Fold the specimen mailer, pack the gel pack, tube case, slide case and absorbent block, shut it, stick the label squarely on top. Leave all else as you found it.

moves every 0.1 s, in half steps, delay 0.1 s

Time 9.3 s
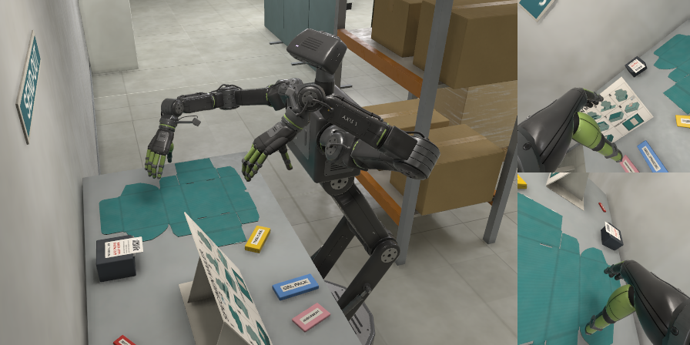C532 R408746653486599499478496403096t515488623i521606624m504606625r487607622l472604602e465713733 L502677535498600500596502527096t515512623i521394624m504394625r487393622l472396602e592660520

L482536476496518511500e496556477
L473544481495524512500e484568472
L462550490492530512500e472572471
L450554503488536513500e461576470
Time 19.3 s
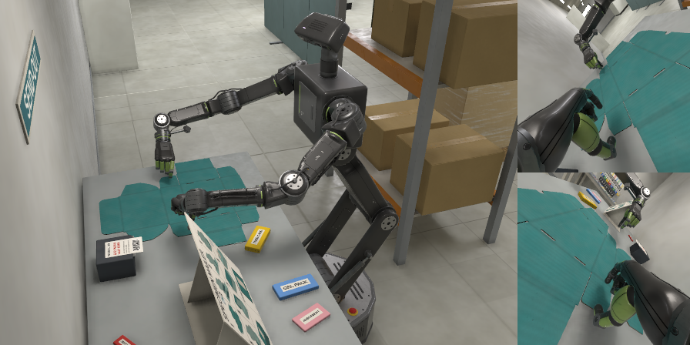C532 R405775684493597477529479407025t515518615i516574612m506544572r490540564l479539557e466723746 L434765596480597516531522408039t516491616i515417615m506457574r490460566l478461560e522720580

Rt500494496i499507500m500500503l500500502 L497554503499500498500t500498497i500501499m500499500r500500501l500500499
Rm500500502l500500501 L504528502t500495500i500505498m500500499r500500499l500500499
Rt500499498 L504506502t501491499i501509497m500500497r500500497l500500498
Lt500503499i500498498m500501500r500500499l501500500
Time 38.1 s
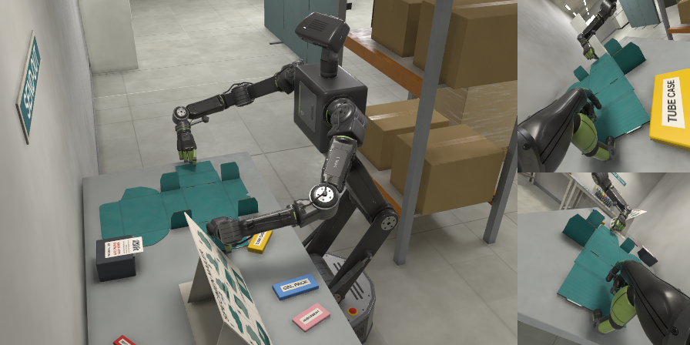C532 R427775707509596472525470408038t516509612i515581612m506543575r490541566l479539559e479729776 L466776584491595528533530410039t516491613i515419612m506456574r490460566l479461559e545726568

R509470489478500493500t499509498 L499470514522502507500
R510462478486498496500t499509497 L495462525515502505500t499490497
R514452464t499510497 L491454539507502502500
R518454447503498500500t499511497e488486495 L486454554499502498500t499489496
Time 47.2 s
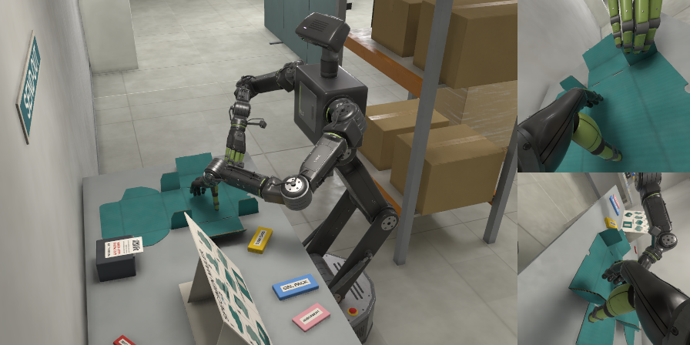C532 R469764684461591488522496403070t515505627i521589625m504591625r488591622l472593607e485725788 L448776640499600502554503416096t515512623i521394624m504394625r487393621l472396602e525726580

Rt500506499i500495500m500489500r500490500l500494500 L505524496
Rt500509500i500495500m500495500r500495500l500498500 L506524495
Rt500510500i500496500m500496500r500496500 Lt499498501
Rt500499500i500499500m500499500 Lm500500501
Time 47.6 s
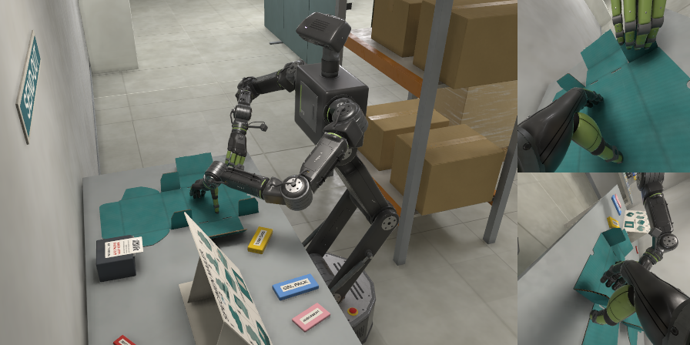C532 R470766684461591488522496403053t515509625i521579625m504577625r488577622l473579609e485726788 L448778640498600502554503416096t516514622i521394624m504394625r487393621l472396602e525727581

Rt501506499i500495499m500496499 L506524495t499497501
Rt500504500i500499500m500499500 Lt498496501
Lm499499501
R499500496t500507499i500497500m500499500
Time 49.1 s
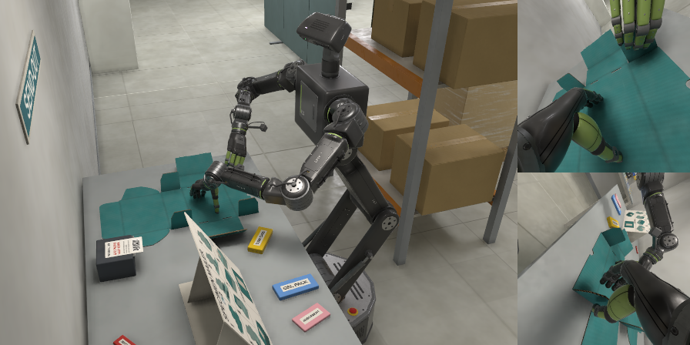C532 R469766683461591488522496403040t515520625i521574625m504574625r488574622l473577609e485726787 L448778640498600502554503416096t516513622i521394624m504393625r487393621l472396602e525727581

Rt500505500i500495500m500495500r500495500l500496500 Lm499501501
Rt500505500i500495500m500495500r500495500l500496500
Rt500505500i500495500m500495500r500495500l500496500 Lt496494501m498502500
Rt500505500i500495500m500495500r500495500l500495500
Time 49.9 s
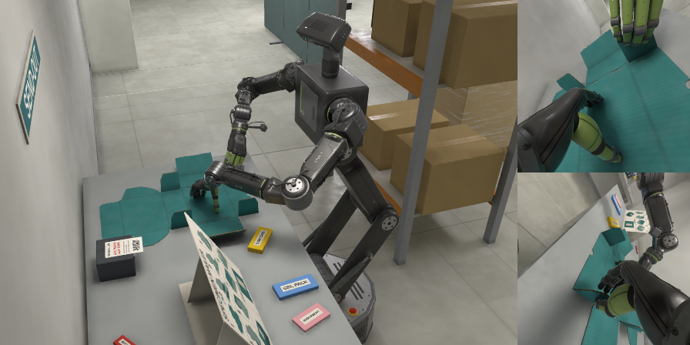C532 R469766683461591488522496403014t515532625i521561625m504561625r488561622l472566610e485726787 L448778640498600502554502416096t515513622i521394624m504393625r487393621l472396602e525727581

Rt500506500i500495500m500495500r500494500l500494500
Rt500506500i500494500m500495500r500494500l500494500
Rt500502500i500494500m500495500l500494500 Lm499503502
R497500497502500499500t500504498i500499499m500500499r500498499l500492500
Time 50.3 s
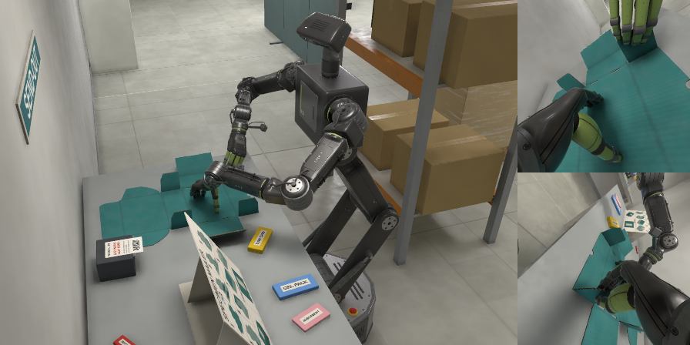C532 R469766683461591488522496403004t515536625i521555626m504555626r487555622l472559610e485726787 L448778640498600502554503416096t515513622i521394624m504393625r487393621l472396602e525727581

R489494496505500488500t500510496i500498498m500500499r500497498
R478488493508500475500t501515494i499496497m500499498r500496498
R472486489508500469500t501516494i499495498m500497499r501497499 Lm500503501
R472486489510502468500t501515495
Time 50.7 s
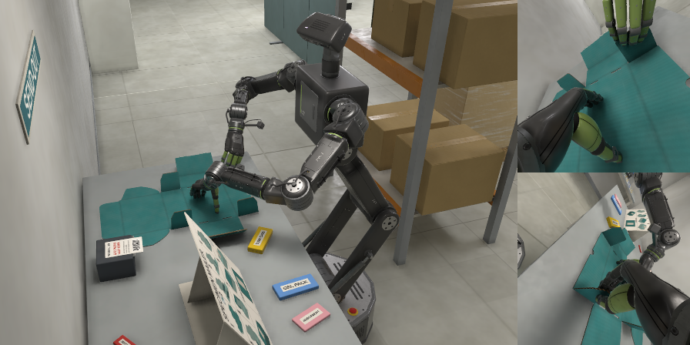C532 R468765683469595491522498403000t515538624i521552624m504554625r487554622l472551610e482724785 L448778640498600502554503416096t515513622i521394624m504393626r487393621l472396602e525727581

R471488488510502468500r501496498
R468490488510502468500
R468492488510500468500 Lm500504501
R468494488510500468500 Lm501504501
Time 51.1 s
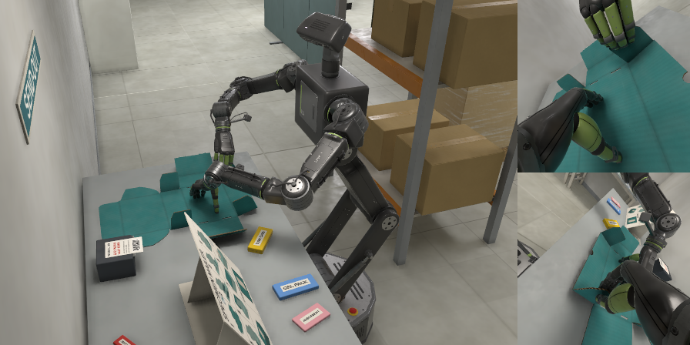C532 R463762682493600498522500402000t516538624i520551624m504553625r487555622l472551610e476722778 L448778640498600502555503416096t515513622i521394624m503393625r487393621l472396602e525727581

R465496487510502468500r500497499
R465500487510502468500
R461504486509502474500r501496498
R454510484507502481500
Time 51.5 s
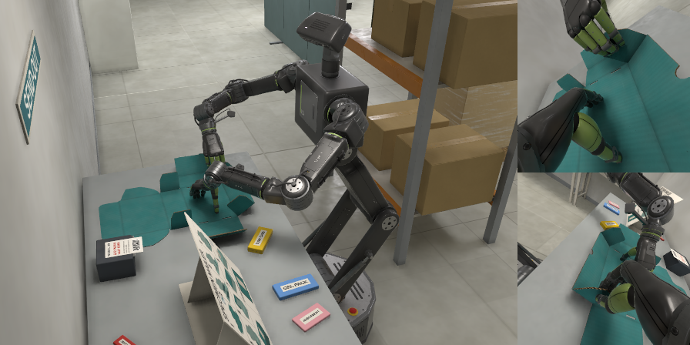C532 R458761680517598505522501403000t516538624i520551624m504554625r487555622l472551610e471722768 L448778640498600502555503416096t515513622i521394624m503393625r487393621l472396602e525727581

R452518484505502488500r501495498 Lm501505501
R452526484505502490500
R456536485503500492500
R463540487502500493500t499512496i500497499r500496498
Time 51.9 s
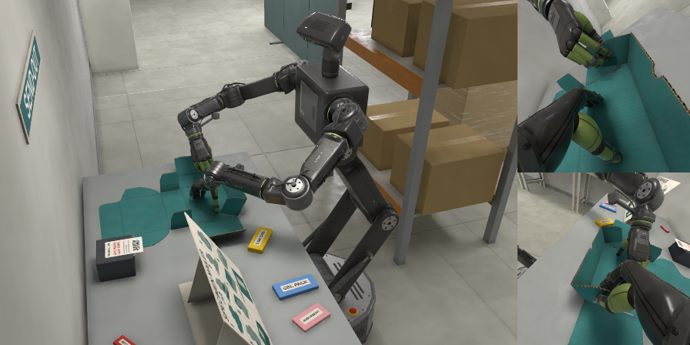C532 R449764677529595509522503403000t517538624i520551624m504554625r488556623l472551610e467723758 L448778640498600502555503416096t515513622i521394624m503393625r487393621l472396602e525727581

R485520495500502500500t500504499i500499500m500499500r500498499 Lm501505501
R508494501499502508500t500499500i500501500m500501500r500501500l500501500
R518478506499500514500t500497500i500503500m500503500r500504500l500503500e503488534 Lm501505501
R518474506496500514500t500501500i500500499m500500499r500501500l500501500e503486534
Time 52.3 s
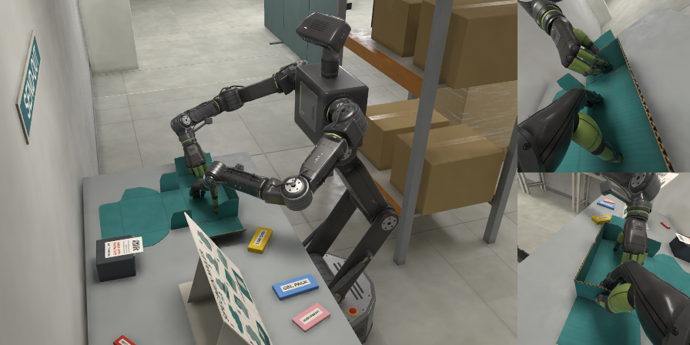C532 R446767676530595509522502403001t517537625i520552625m504554625r487556622l472551610e467723754 L448778640498600502555503416096t515513622i521394624m504393625r487393621l472396602e525727581

R517470504495500512500t500499500i500502500m500502500r500502500l500502500 Lm501506501
R518466506496502511500t500493500i500508501m500508500r501508500l500509500
R512444514489504512500t499480499i500520501m500520500r501515499l500524500
R504422526479506510500t499494500i500509501m500506500r500507500l500512500
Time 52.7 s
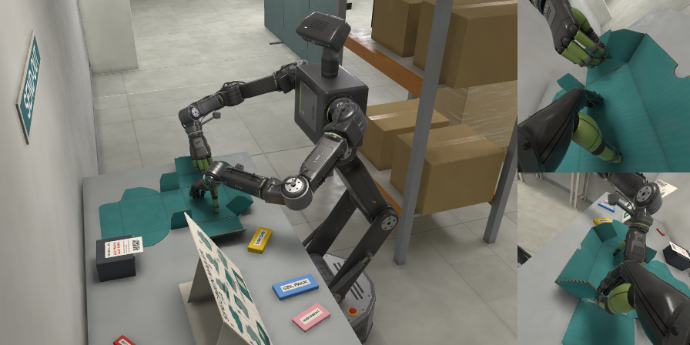C532 R449761677521598506522502402007t516535625i520555624m504558625r487560622l472555610e468721761 L448778640498600502555503416096t516514622i521394624m504393625r487393621l472396602e525727581

R491424545472508508500t499491500i500512500m500510500r500509500l500509500 Lt496494501m500506502
R477442562471508506500t499499500i501504500m500502500r500503500l501504499
R463474577471508503500t499493500i501509500m500508500r500508499l501510499
R454504582473506499500t500498500i500503500m500502500r500502499l501505499 Lt496494501
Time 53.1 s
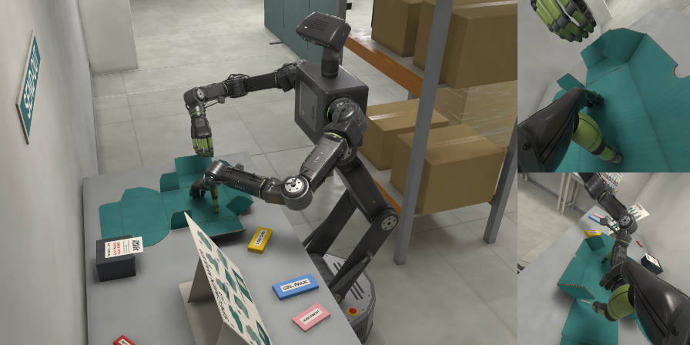C532 R447746686513598487517485403033t515522625i521571625m504571625r488572622l472571610e473718776 L448778640498600502555503416096t515513622i521394624m504393625r487393621l472396602e525727581

R450520583476504497500t500496500i500503500m500503500r500503500l500504500
R450522583476504497500t500499500l500501500e530506535 Lt496494501
R453532577479504497500 Lm501507502
R458544571479504497500
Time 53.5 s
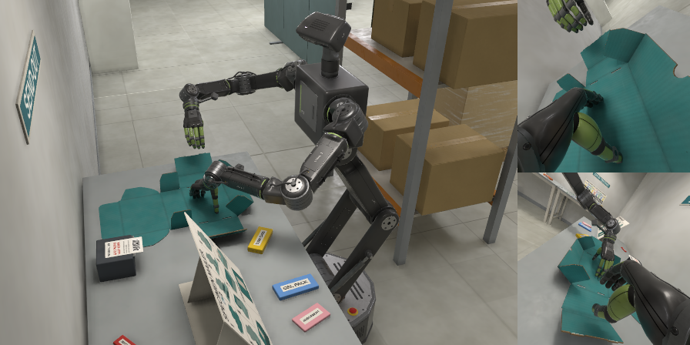C532 R436748703513594467513466407041t515519625i521575625m504575625r488576622l473578609e481720787 L448778640498600502555503416096t515514622i521394624m504393625r487393621l472396602e525727581

R474558543485502497500
R492564518490502498500
R500544503
R500516497
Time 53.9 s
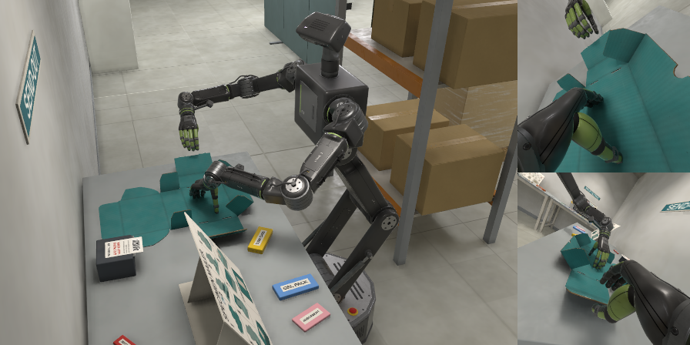C532 R430759713514588455509454412042t515518625i521575625m504575625r488576622l473578609e484725787 L448778640498600502555503416096t515514622i521394624m504394625r487393621l472396602e525727581

hold
hold
Lt495493501
hold
hold
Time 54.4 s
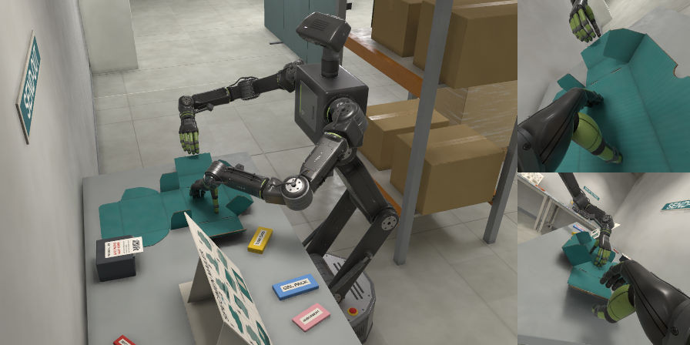C532 R430761713514588455509454412042t515518625i521575625m504575625r488576622l473578609e485726786 L448778640498600502555503416096t515514622i521394624m504394625r487393621l472396602e525727581

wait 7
Lm501507501
hold
hold
hold
R503512485i500499500m500499500r500499500l500499500 Lt495493501
R504524470500498500500t500502500m501500500
R504530465t500501500m500499500
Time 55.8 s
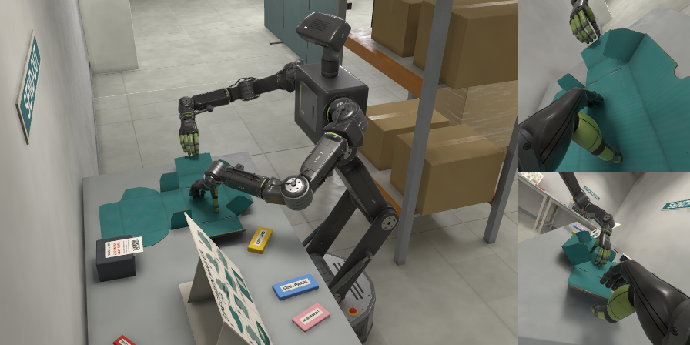C532 R430763711514588455509454412041t515519625i521575625m504575625r488575622l473578609e484727786 L448778640498600502555503416096t515514622i521394624m504394625r487393621l472396602e525727581

R504526468l500499500
R504516480
hold
Lm500507502
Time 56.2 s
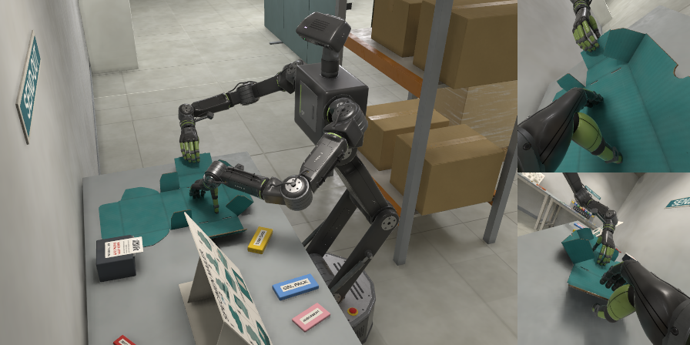C532 R431768706514588456510454412040t515520625i521574625m504574625r488575622l473577609e484730782 L448778640498600502555503416096t515514622i521394624m504393625r487393621l472396602e525727581

R500498497t500506500i500495500m500495500r500495500l500494500
Lt496493501
Ri500495500m500495500r500495500l500495500
Rt500505500i500495500m500495500r500495500l500495500
Rt500505500i500495500m500495500r500495500l500495500
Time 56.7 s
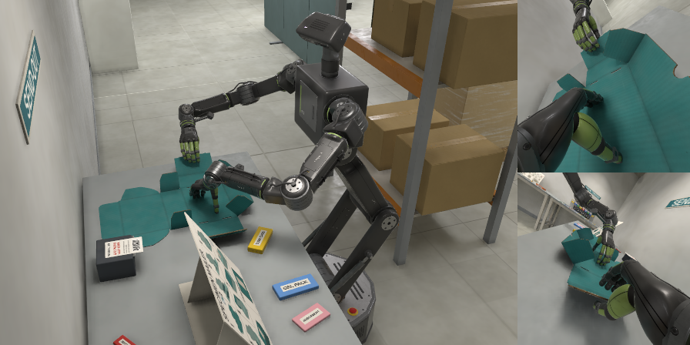C532 R431768706514588455510454412030t515525625i521570625m504570625r488570622l472571609e484730782 L448778640498600502555503416096t515514622i521394624m504393625r487393621l472396602e525727581

Rt500505500i500495500m500495500r500495500l500495500
Rt500505500i500495500m500495500r500495500l500495500
Rt500505500i500495500m500495500r500495500l500495500
Rt500505500i500495500m500495500r500495500l500495500 Lt497494500m501507501
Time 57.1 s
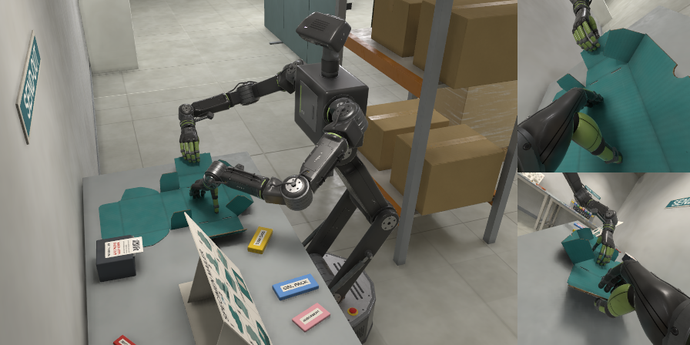C532 R431768706514588455510454412018t515531625i521564625m504564625r488564622l472565609e484730782 L448778640498600502555503416096t515514622i521394624m504393625r487393621l472396602e525727581

Rt500506500i500495500m500495500r500495500l500495500 Lt497494501
Rt500506500i500495500m500495500r500495500l500495500
Rt500506500i500495500m500495500r500495500l500495500
Rt500501499i500494500m500495500r500494500l500495500
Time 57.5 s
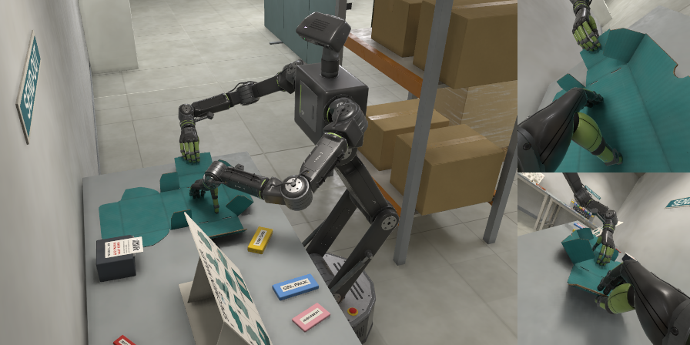C532 R431768706514588455510454412006t515536625i521558626m504557625r488558622l472559609e484730782 L447778640498600502555503416096t515515621i521394624m504394625r487393621l472396602e525727581

Ri500494500m500499500r500500499l500496500 Lt497492501m501506502
Rt501511497i500498499m500499499r500497499l501496500
Rt501519494i499496497m500498498r500497499l501498500 Lt497493501
R500494497t502523493i499494496m500496498r500498499l501499500
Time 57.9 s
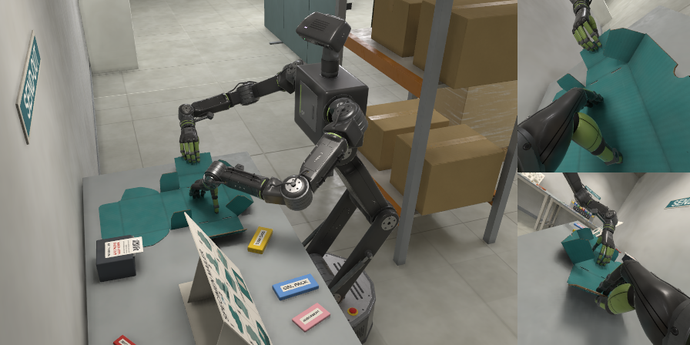C532 R431768706514588455510454412003t515536625i521552626m504555626r488556622l472554609e483730782 L448778640498600502555503416096t515514621i521394624m504393625r487393621l472396602e525727581

R504470486511502504500r500496498l501498499
R508444472522502507500t502520493m501496498l501497499e485462513
R511432461526502506500e477454507
R512434453526502506500i500496498e471456494 Lm500507502
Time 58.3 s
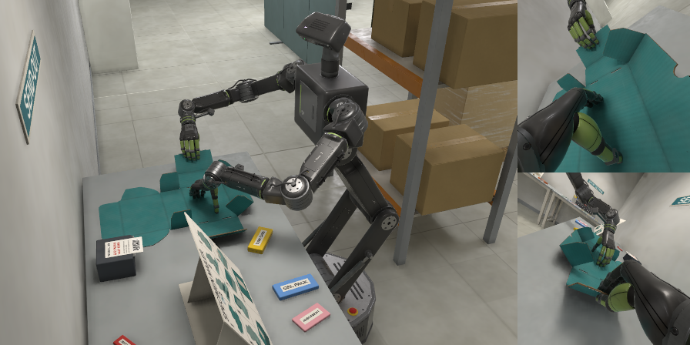C532 R432762704511592463512461408000t515538625i520551624m504555625r487557622l472556610e482726783 L448778640498600502555503416096t515514621i521394624m504393625r487393621l472396602e525727581

R514440446525502508500
R514446440525502508500l500495498 Lm500508502
R516456436525502508500i500497499m500498499
R518462429523502509500i500498499
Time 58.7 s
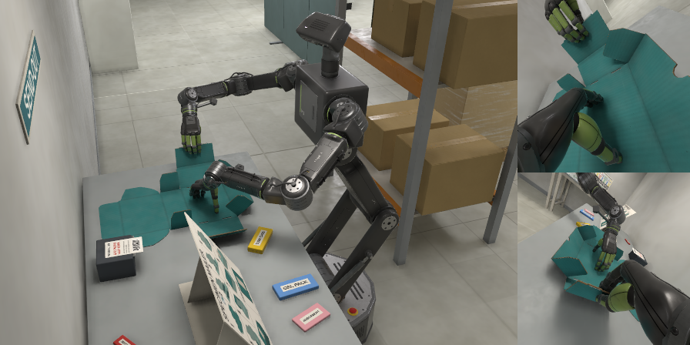C532 R435750694506598482514481403000t515538625i521550624m504554625r487556622l473557610e475718780 L448778640498600502555503416096t515514621i521394624m504393625r487393621l472396602e525727581

R520470425523502509500r501496499
R520478422525504508500
R520488422525504508500t503521492
R520496422523502509500l499494498
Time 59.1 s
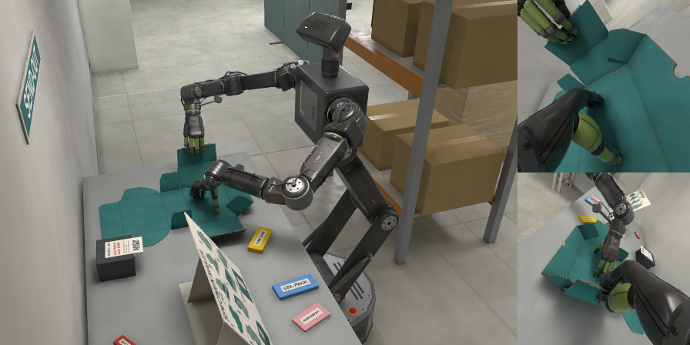C532 R440744680500600501514501401000t515537625i521551624m504554625r487556622l473558610e467713767 L448778640498600502555503416096t515514621i521394624m504393625r487393621l472396602e525727581

R520506422523502509500i500499500
R516510433519504507500t502516495m500499500l500496499
R500502487500504503500t500506499i500499500r500499500l500498500e498494494 Lm501508501
R482490544482502497500t500499500i500501500m500501500r500501500l500501500
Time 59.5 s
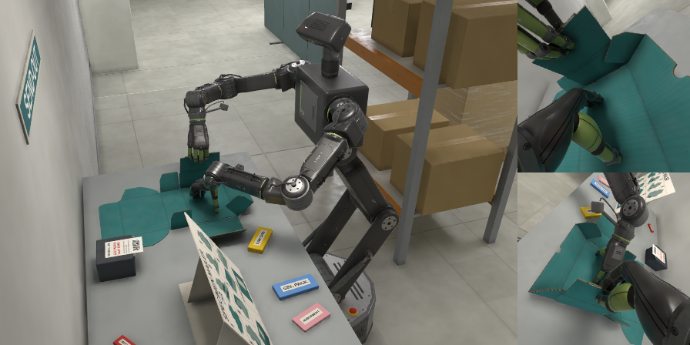C532 R444745665495598519514520403000t515537625i521551624m504554625r487556622l473559610e461709749 L448778640498600502555503416096t515514621i521394624m504393625r487393621l472396602e525727581

R475484569474502494500t500497500i500503500m500503500r500503500l499502500
R478486566475502492500t499502499i500500499m500500499r500500499l500499500 L507518499t498488504i500506502m500515501r500505500l500504502
R480486559478502493500t500501499i500502500m500502500r500501500l499501500 L508486493t498487504i500506501m500516501
R483484554481500493500t500495499i500506500m500505500r500506500l500504499 L510446487t499484504i500508501m500512501r500505500
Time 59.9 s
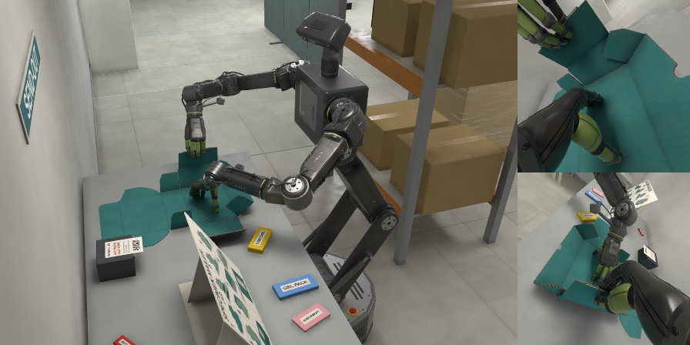C532 R440742676498600505514505401005t515534626i521552624m504555625r487558622l473561611e465711763 L448778640498600502555503416096t515514622i521395624m504394625r487394622l472397603e525727581

R489464549482500494500t500482498i500520501m500514500r501512499l498518498 L505412485t501492501m500505500r500505500l500505503
R494446536486502496500t500495499i500508501m500507501r500505499l499506499 L503402482500502503500t501493499i500509500m500505499r500511500
R504448499497504500500t500489499i500516501m500514500r500512500l499511499 L491414468497504505500t501495499i500505500m500504499r500512500l500505502
R512458458506506500500t500498500i500507501m500508501r500506500l500502500 L474432451495506510500t500495500i500509500m500505500r500512500l500508503
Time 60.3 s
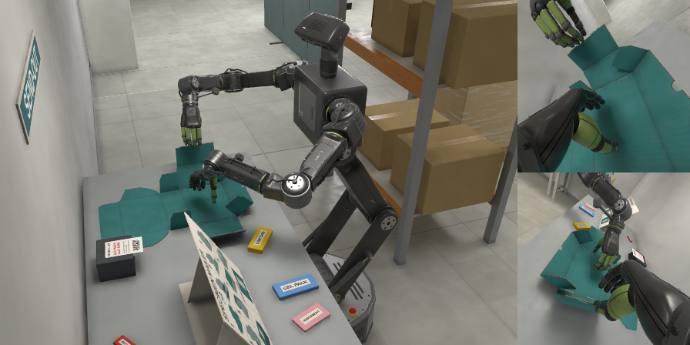C532 R437735685502600491513491401027t515523624i521566625m504565625r488566622l472573609e469711773 L448763637498600502554503416077t515498625i521405626m504408626r487403622l472403606e525721577

R518468432510506502500t500485500i500519500m500517500r500513500l500515500 L458456436492510512500t500496500i500504500m500505500r500505500l500509502
R517474430511506504500t500487500m500514500r500513500l500513500 L450474427492512515500i500509500m500505500r500505500l500510502
R513484457t500489500i500510500r500512500e483480465 L449480425493512516500i500504500m500505500r500505500e485480505
R508498482t500498500i500501500m500502500r500505500l500501500 L450482427492510518500t500492500i500509500m500505500r500505500l500506500
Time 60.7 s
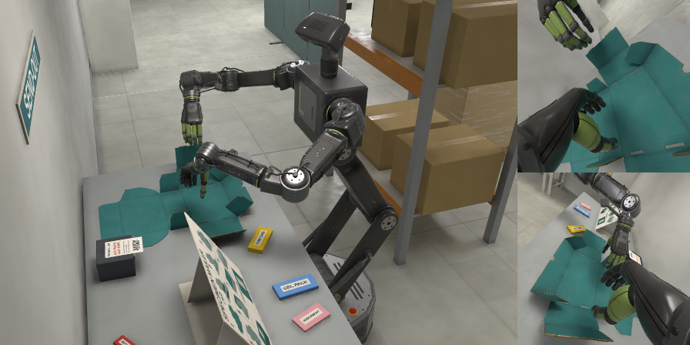C532 R440728674501600497509497400054t515513624i521582625m504581625r487579622l472585610e464706763 L439752624489599498548503412063t515492625i521413626m504415625r487414622l472414609e523715576

R509522474498502501500t500495500i500505500m500505500r500506500l501501500 L450488430489510520500t500490500i500505500m500505500r500505500l500505500
R514546449i500504500m500504500l500504499 L452500435487510522500i500505500m500505500r500505500l500504500
R516558433500502500500t500492500i500508500m500508500r500508500l500508498 L469524455488508523500t500497500i500504500m500505500r500505500l500503500
R515560429500504500500t500495500i500504500m500504500r500505500l500504499 L489546478491504523500i500502500m500501500r500504500
